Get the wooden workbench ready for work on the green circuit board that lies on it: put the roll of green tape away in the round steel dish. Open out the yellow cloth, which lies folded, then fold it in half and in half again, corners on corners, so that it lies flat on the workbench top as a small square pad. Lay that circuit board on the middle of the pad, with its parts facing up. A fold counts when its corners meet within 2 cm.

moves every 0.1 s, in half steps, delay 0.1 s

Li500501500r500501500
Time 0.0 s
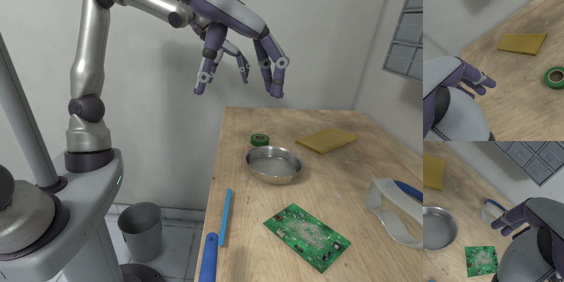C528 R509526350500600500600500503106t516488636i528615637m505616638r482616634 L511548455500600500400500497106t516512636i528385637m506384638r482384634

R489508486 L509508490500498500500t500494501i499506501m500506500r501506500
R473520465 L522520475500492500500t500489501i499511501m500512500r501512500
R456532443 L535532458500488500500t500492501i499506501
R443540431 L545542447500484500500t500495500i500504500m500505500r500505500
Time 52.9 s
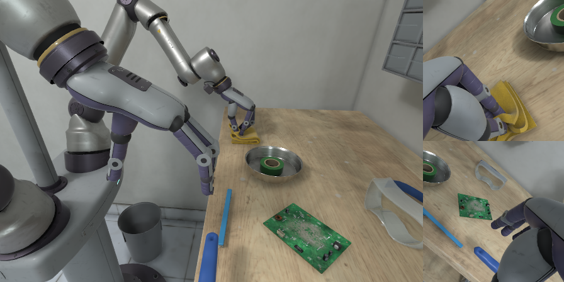C528 R481547316500600500600500503106t516488636i528615637m506616638r482616634 L523584429500600500401500511000t517460638i523443639m505444638r488447633

L524484497
L513492498
hold
hold
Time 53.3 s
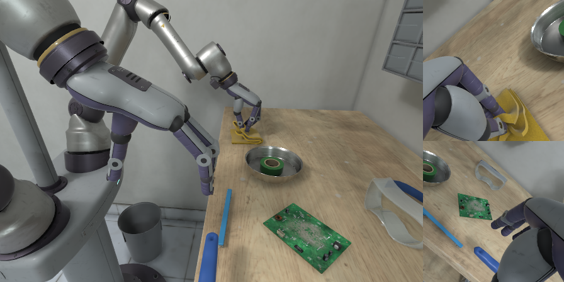C528 R481547316500600500600500503106t516488636i528615637m506616638r482616634 L526581428500600500401500511000t517460638i523443639m505444638r488447633

hold
L491510502
L482520503
L485524502
L490522499
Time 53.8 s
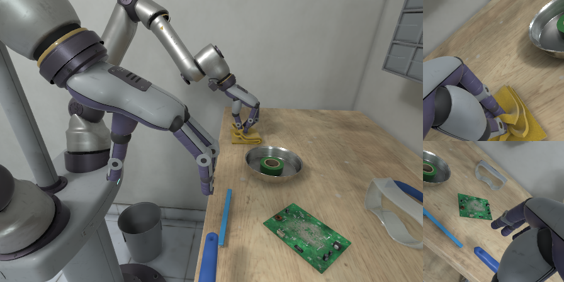C528 R481547316500600500600500503106t516488636i528615637m506616638r482616634 L524584428500600500401500511000t517460638i523443639m505444638r488447633

L494516500
hold
hold
hold
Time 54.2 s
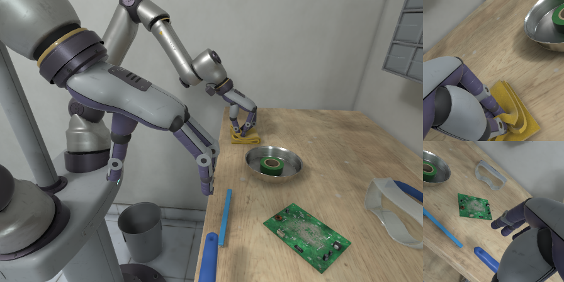C528 R481547316500600500600500503106t516488636i528615637m505616638r482616634 L523586428500600500401500511000t517460638i523443639m505444638r488447633

hold
L502492501
L504486499
hold
L502496501
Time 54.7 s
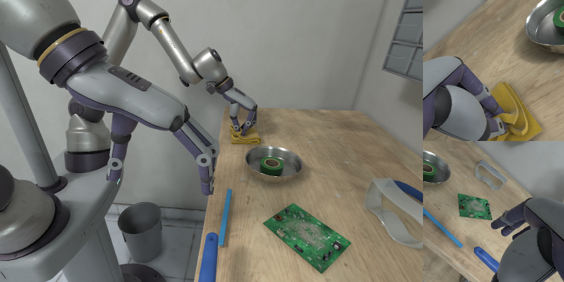C528 R481547316500600500600500503106t516488636i528615637m505616638r482616634 L524585428500600500401500511000t517460638i523443639m506444638r488447633

hold
hold
Lt503467486
Lt502478491i499511495m500501497r499494501
Lt500499497i501491500m500490499r499486501
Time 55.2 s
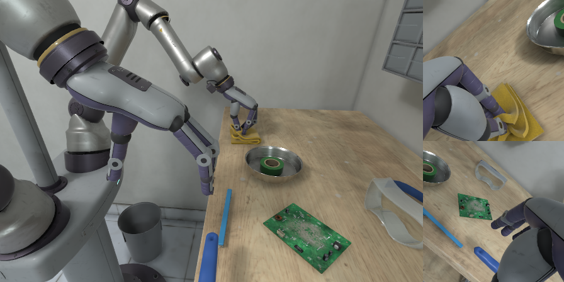C528 R481547316500600500600500503106t516488636i528615637m505616638r482616634 L524584428500600500401500511000t517460638i523443639m506443638r488446634

Lt500514499i502482500m500484500r498476501
Lt500518500i502482500m500480501
Lt500518501i501485499r499489499
Lt500507500i501494499r500495499
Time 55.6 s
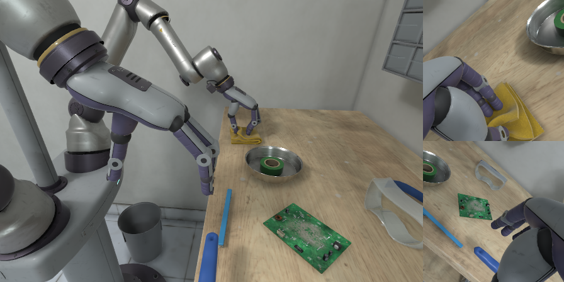C528 R481547316500600500600500503106t516488636i528615637m506616638r482616634 L524584428500600500401500511030t517472637i525425639m505426638r486424635

Lm500498500
hold
hold
L500496500
L500478500
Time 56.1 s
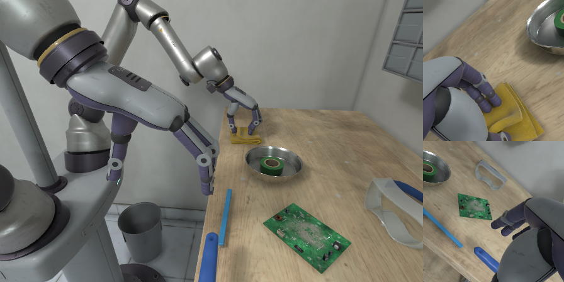C528 R481547316500600500600500503106t516488636i528615637m505616638r482616634 L524584428500600500401500511038t517476637i525422638m505421638r486421634

L502458501
L500448508
L501446519
L502454536
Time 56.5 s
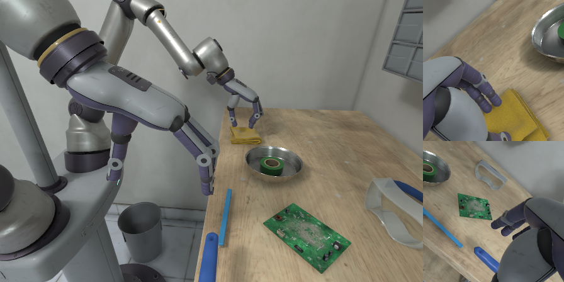C528 R481547316500600500600500503106t516488636i528615637m505616638r482616634 L524577429500600499401500511038t517476637i525422638m505421638r486421634

L504462551
L504472549
L505480539
L504490522
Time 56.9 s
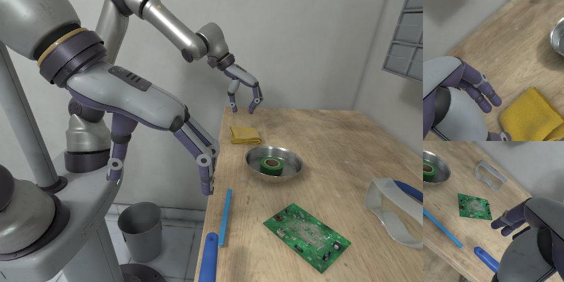C528 R481547316500600500600500503106t516488636i528615637m506616638r482616634 L525568438500600499401500511038t517476637i525422638m506421638r486421634

hold
L500500500
hold
R504502501 L497498503
